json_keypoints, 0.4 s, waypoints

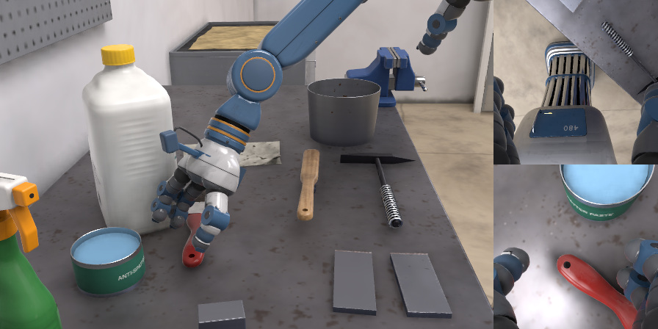R 753 -283 59, 60 4 -80, -10 -99 -12, 80, tips 0 -52 116, 15 50 117, -15 50 117. L 442 -71 279, 0 0 -100, 0 -100 0, 115, tips 0 72 116, 15 -71 117, -15 -71 117. Camera 1050 250 408, -55 -73 -40, -79 62 -3
{"right": {"points": [680.9, -287.0, 155.0, 757.7, -233.4, 64.9, 747.6, -331.9, 52.9], "thumb": [0.0, -51.9, 115.7], "index": [15.4, 50.4, 117.1], "middle": [-15.3, 50.4, 117.3]}, "left": {"points": [442.3, -70.6, 398.6, 442.3, -137.9, 278.6, 442.3, -3.3, 278.6], "thumb": [0.0, 72.0, 115.6], "index": [15.2, -70.6, 117.3], "middle": [-15.2, -70.6, 117.3]}}

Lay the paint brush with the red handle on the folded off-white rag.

{"right": {"points": [677.7, -290.7, 133.8, 752.5, -236.8, 42.2, 742.2, -335.3, 30.1], "thumb": [0.0, -51.6, 116.1], "index": [15.3, 50.7, 117.5], "middle": [-15.3, 50.8, 117.7]}, "left": {"points": [442.2, -70.6, 398.6, 442.2, -138.0, 278.6, 442.2, -3.4, 278.6]}}
